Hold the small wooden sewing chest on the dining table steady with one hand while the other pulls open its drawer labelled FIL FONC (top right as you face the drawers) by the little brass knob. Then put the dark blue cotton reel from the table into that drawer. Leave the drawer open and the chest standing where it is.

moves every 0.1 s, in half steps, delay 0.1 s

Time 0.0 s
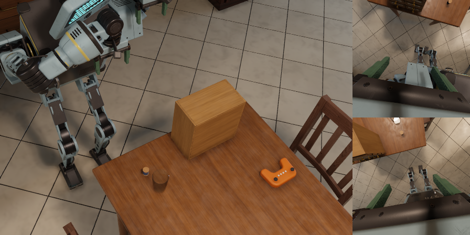C552 R461795538500600500416500445110e400772503 L494788604500600500416500445110e519765670

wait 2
L502500500
L506500501498498502500
L510498499496496503500
L512498499496496503500e501508510
L516498502495496505500e498510514
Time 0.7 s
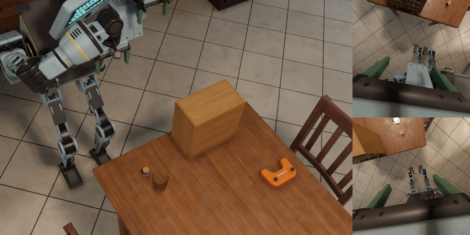C552 R461795538500600500416500445110e400772503 L496788604499600498417498444110e520767671

L518498502493496507500e502516516
L522498501491494507500e504520515
L528498501491492509500e506522517
L532498502489492509500e508528517
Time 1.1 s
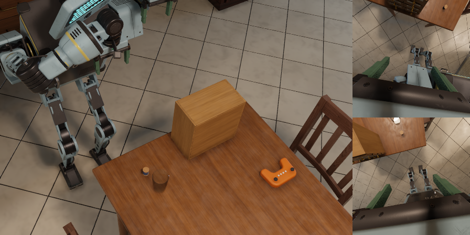C552 R461795538500600500416500445110e400772503 L499787604494600493420491441110e520770673

L534500500489492511500e508530517
L536502500488492513500e508532517
L540504501487492510500e510536517
L542506501486492512500e512540516
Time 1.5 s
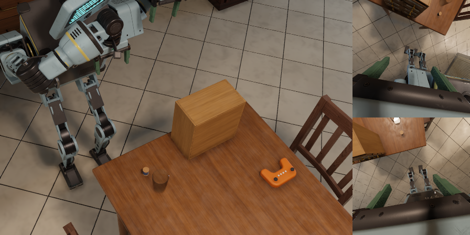C552 R461795538500600500416500445110e400772503 L508787605485597482425477437110e522778678

L544510499486492514500e515542512
L549514498486492514500e515544510
L549518496488494515500e515546508
L549520494488494515500e518548502
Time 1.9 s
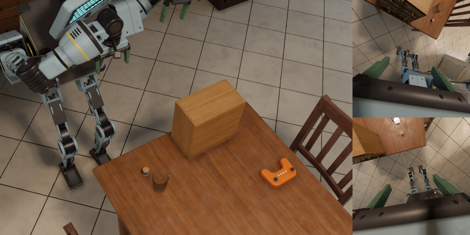C552 R461795538500600500416500445110e400772503 L518790605476593471432463437110e526789680

L550524490488496515500e518548498
L550528486488496515500e521548493
L549532482488498515500e522548489
L545536475490500515500e522546483
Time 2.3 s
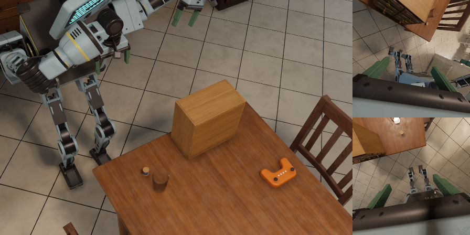C552 R461795538500600500416500445110e400772503 L528795603468587463439451438110e529797680

L544540469492500515500e525546475
L541540465494500513500e526544471
L535542460495502511500
L530544453497504510500e525538461
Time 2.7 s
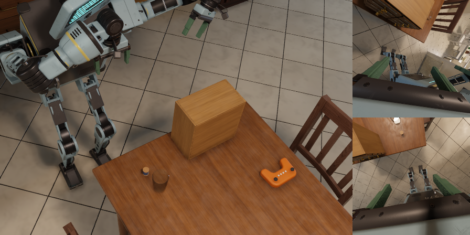C552 R461795538500600500416500445110e400773503 L539804595457579457445439443110e536808673

Re500500500 L526544449497506508500e526534453
L523544442499508506500e524524453
L518542440501508504500e524518449
L514540437504508502500e520512448
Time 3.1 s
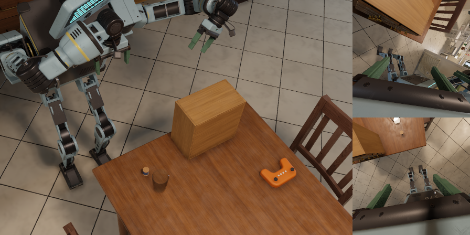C552 R461795538500600500416500445110e400772503 L544814583450576458446435447110e542814662

L510540439504508499500e519508446
L506536438504508497500e517498446
L504534438507510495500e515490443
L503530442509508491500e513484443
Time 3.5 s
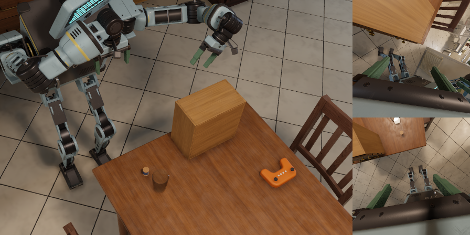C552 R461795538500600500416500445110e400772503 L546821571448577463443437448110e545815652

L503528446509508489500e508482449
L502524448508508487500e506480448
L504522452508508485500e504476452
L505520456510508483500e502472452
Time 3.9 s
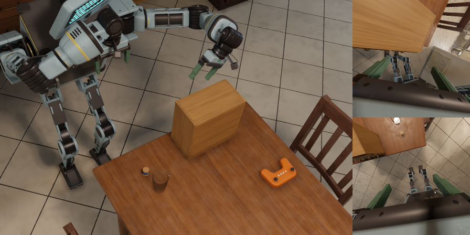C552 R461795538500600500416500445110e400772503 L547827559452583472435445448110e547811640

L509514461510506483500e499470456
L510508465510504481500e497466459
Re500500500 L512506471510504481500e495462461
L515504476510504481500e492462465
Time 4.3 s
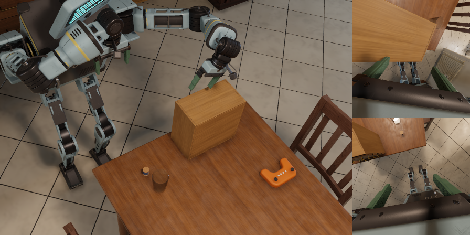C552 R461795538500600500416500445110e400772503 L549831550462591482426458447110e547805630

L519500478509504479500e492466467
L520494482509502479500e489462474
L520494488508500481500e491466477
L521488491506500481500e491466479
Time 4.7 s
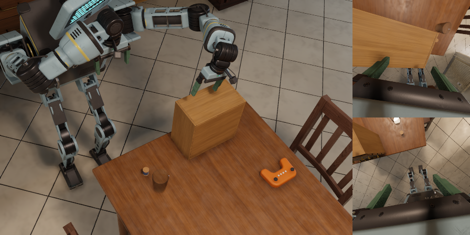C552 R461795538500600500416500445110e400773503 L553831545475596490419474447110e545796623

L521490491506502483500e488466482
L523492495508500483500e488472484
L521486496506500485500e490474487
L516488498506500487500e489476491
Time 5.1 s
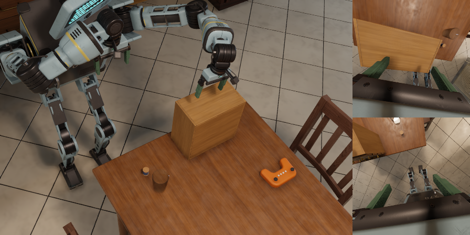C552 R461795538500600500416500445110e400773503 L558829544488599496417488446110e543789619

L516488500503498488500e493482491
L514488500503500490500e493484495
L512492501503500492500
L508494501501500494500
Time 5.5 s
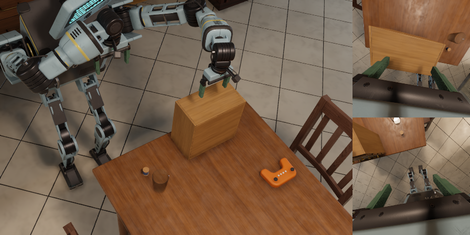C552 R461795538500600500416500445110e400772503 L561826544497600499416497446110e541785617

L504496500500500496500
hold
hold
R506506499500500496500 L500504498
